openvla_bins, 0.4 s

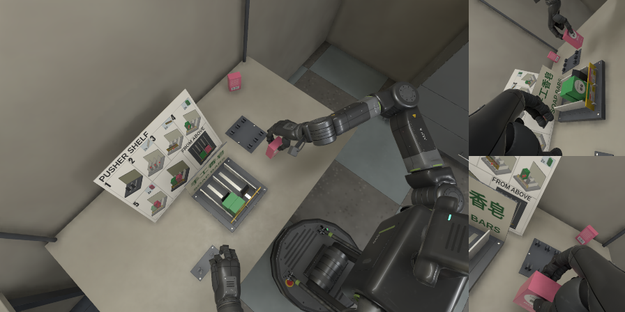R 153 -43 930, -10 46 88, -70 -66 26, 24, tips 15 27 124, 22 66 125, 5 66 125, -10 43 56, -22 42 51. L -32 314 741, -29 4 95, -11 99 -8, 39, tips 15 -19 124, 24 -74 125, 6 -74 125, -10 -40 66, -21 -39 60. Base. Camera 995, 0 -37 -93

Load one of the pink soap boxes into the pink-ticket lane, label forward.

111 189 90 128 126 122 24 128 128 128 128 128 128 128 128 128 128 128 128 128 128 128 128 128 128 128 128 128 105 128 128 128 128 128 128 128 128 128 128 128 128 128 128 128 128 128 128
